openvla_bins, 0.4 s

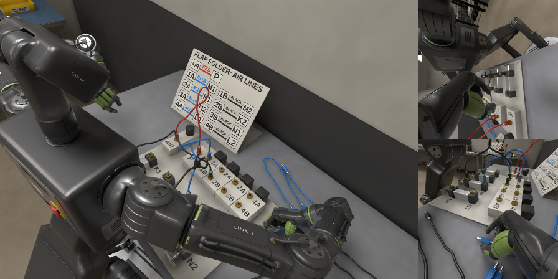R 193 311 842, -44 85 30, -71 -53 47, 14, tips 15 26 124, 15 67 125, 6 44 74, -10 40 66, -21 39 59. L -333 -118 954, 56 63 53, 13 -70 70, 13, tips 15 -27 124, 15 -67 125, 6 -44 74, -10 -41 66, -21 -39 60. Base. Camera 826, 6 -70 -71

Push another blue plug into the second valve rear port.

127 135 138 128 128 128 38 128 128 128 128 128 128 128 128 128 128 128 128 128 128 128 128 128 128 128 128 128 34 128 128 128 128 128 128 128 128 128 128 128 128 128 128 128 128 128 128
